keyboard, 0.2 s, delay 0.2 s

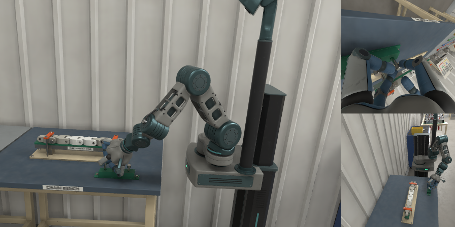R -236 567 1093, -59 67 45, -53 -74 41, 26, tips 0 -22 128, 15 0 157, 0 23 128, -15 0 157. Base. Camera 636, 2 29 96, 100 -6 0

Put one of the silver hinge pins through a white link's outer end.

> a7 r21 w8 i5 q6 l6
